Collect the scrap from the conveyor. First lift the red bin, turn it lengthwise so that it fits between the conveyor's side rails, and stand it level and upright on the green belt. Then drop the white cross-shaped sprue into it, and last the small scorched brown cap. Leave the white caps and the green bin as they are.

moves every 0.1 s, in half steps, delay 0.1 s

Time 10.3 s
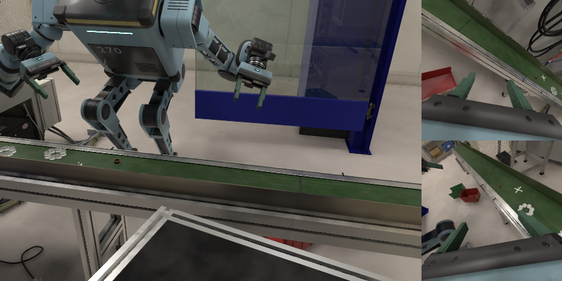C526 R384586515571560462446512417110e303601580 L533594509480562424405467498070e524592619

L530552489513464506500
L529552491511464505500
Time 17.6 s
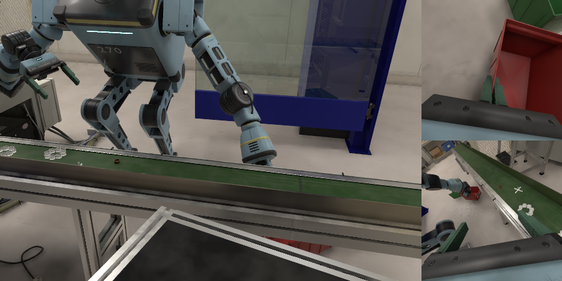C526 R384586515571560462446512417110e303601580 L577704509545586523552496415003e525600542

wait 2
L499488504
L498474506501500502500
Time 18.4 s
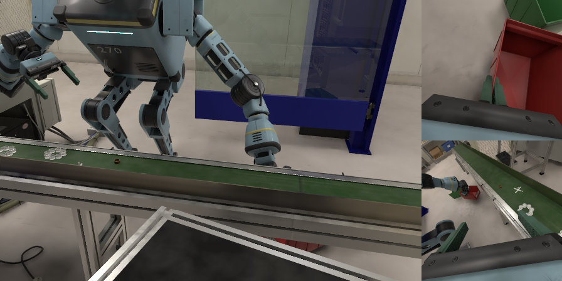C526 R384586515571560462446512417110e303601580 L577695511545587523549498413003e537594552

L492424529498524499500
L492420529499528498500
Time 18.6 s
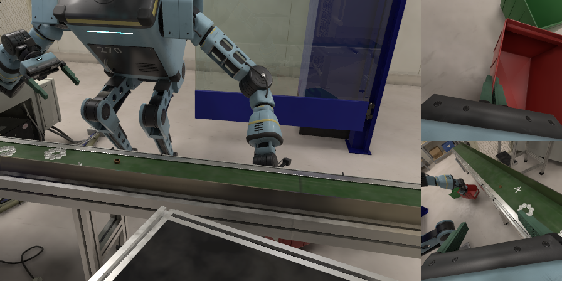C526 R384586515571560463446512417110e303601580 L575688513546587520543498410003e545587558

L491420526501530498500
L490424522500532500500
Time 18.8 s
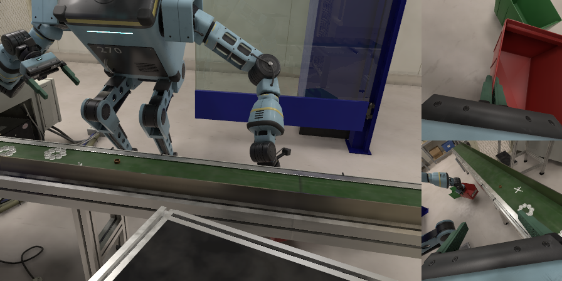C526 R384586515571560463446512417110e303601580 L574680516548587514533497406003e552577562

L488428520498536499500
L489432518498536499500
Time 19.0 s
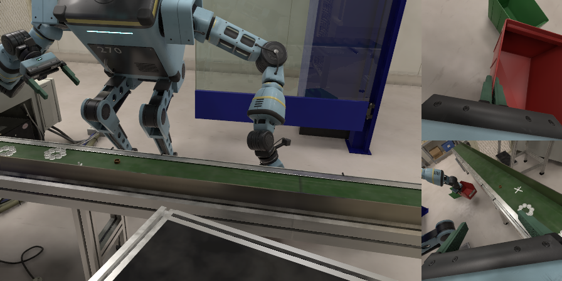C526 R384586515571560463446512417110e303601580 L573672519549587508521498402003e557565562

L489438516500532500500
L491452510501524498500
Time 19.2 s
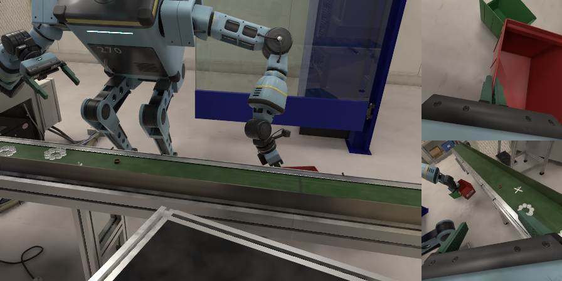C526 R384586515571560463446512417110e303601580 L571665521550587501507497400003e560553559

L494470507501514498500
L497486503500506500500
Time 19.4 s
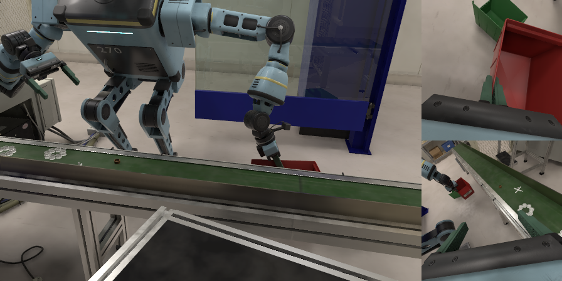C526 R384586515571560463446512417110e303601580 L570660522550587496497498400003e560544554

L500492500498504499500
hold
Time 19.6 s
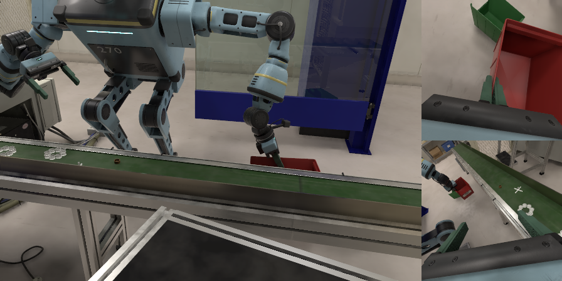C526 R384586515571560463446512417110e303601580 L570658523550587496494498400003e560541552

hold
hold
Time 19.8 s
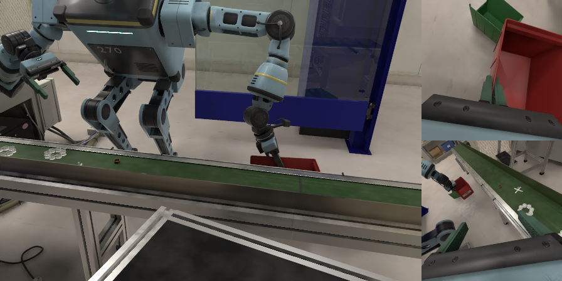C526 R384586515571560462446512417110e303601580 L570658523550587495493498400003e560540552

R500498500 L498496499
R500492500e498490499 L498490499e499490502
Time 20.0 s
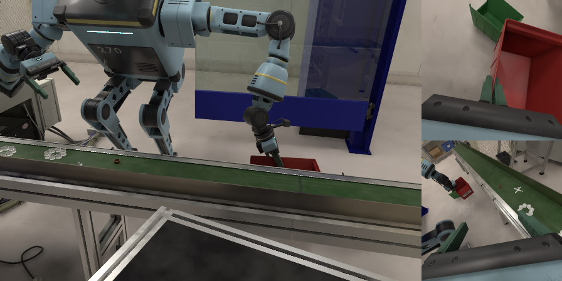C526 R384586515571560462446512417110e303601580 L570658523550587495493498400003e560540552

R499482502e496480499 L500480500e501482504
R499474502e496472499 L501472498e501474504
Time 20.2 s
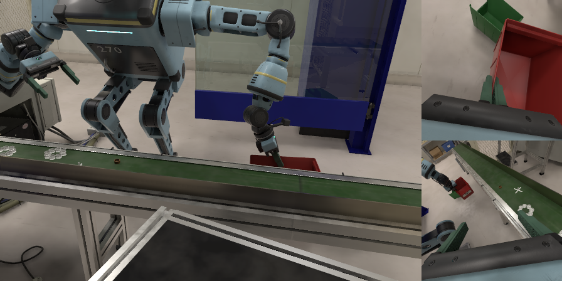C526 R384585515571560463446512417110e303600580 L570657523550587495493498400003e560540552

R500464500e497464497 L499462498496500499500e501464504
R500454500e497456495 L501454498e501456504
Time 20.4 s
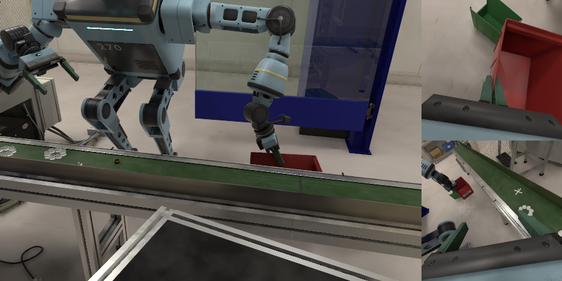C526 R384582515571560462446512417110e302597580 L570653523550587495493498400003e560537552

R499446502e498450493 L501446498e501446504
R499446502e497450495 L499444498e500446506
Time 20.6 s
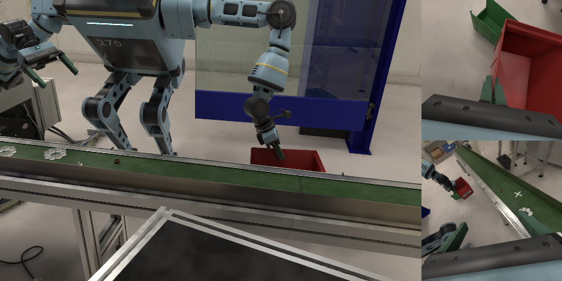C526 R384576515571560462446512417110e302592579 L570648523550586494493497400003e560532553

R500452500e500452500 L499450498e503456513
R500458500e500452506 L499456498e504464518
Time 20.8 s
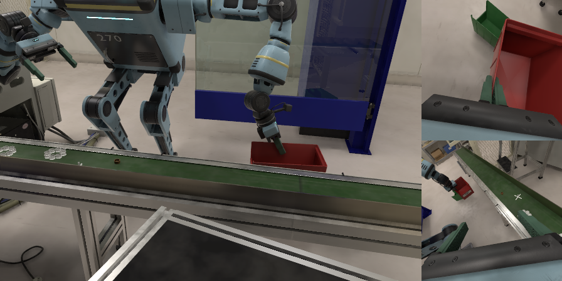C526 R384570515571560462446512417110e302587578 L570642523550586494493497400003e560527553

R500458500498500499500e500452508 L500458500498500501500e505466520
R500458500e500454508 L500458500e505466520
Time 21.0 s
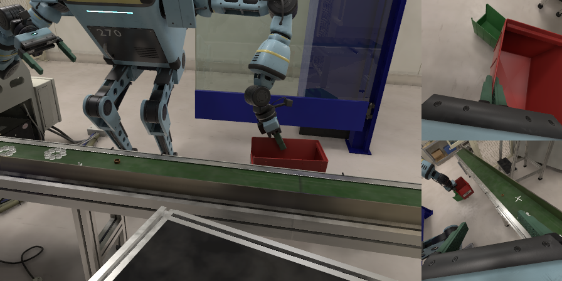C526 R384566515571560462446512417110e302582579 L570638522550586494493497400003e560523555

R500462500e502454509 L499460498e504470518
R500460500e502452509 L501458498e504468518
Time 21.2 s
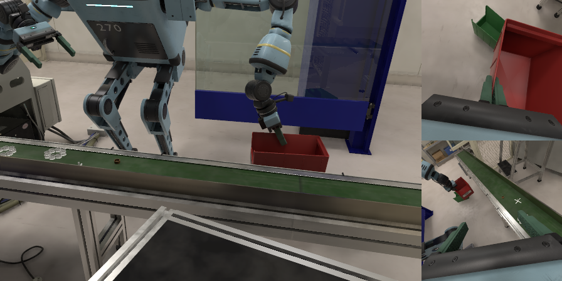C526 R384561515571559462446511417110e302577579 L570633522549587494493497400003e561519557

R499458502e502452509 L500458500e503470519
R499460502e502452509 L499458498e503472519
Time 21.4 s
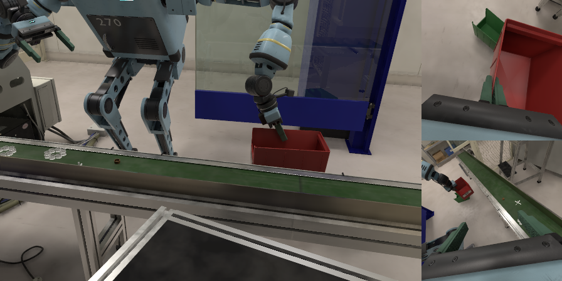C526 R384557515571559462446511417110e302572580 L570629522549587494493497400003e561516559

R500462500e502454509 L499460498e503474519
R501460498e502452507 L501458498e502468517
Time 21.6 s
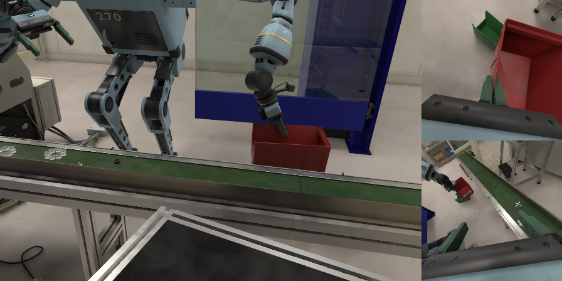C526 R384553515571560462446511417110e302566581 L570624522549587494494497400003e562513562

R500460500e502452509 L501456498e502468517
R498460499e502450509 L500456500e503470519
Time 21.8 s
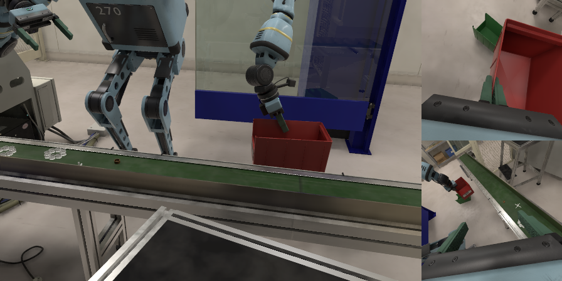C526 R384548515571559462446511417110e302561582 L570620522549587494494497400003e562510563

R498458499e500450506 L499456502e501470519
R500460500e502454507 L500460500e502472517
